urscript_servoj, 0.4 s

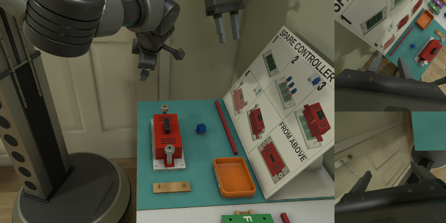R joints 67 14 -95 92 -51 11 -35, 378 60 961, -39 58 -71, 17 -72 -68, 110. L joints 68 30 -68 89 -73 -24 -84, 621 154 1033, 33 -29 -90, -66 -76 1, 44. Torso joints 888. Base. Camera 683 -672 1354, -24 76 -60, 95 31 2
servoj([1.1615, 0.2491, -1.6585, 1.6101, -0.8833, 0.1951, -0.6119]) # right
rq_move(0) # right
servoj([1.1860, 0.5221, -1.1802, 1.5535, -1.2794, -0.4188, -1.4655]) # left
rq_move(154) # left
set_torso([0.888])
set_base([0.000, 0.000, 0.0000])

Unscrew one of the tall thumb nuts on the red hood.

servoj([1.4025, 0.1053, -1.8879, 1.5925, -0.9952, 0.0936, -0.3750]) # right
servoj([1.1854, 0.5220, -1.1802, 1.5528, -1.2782, -0.4191, -1.4666]) # left
set_base([0.000, 0.000, -0.0001])
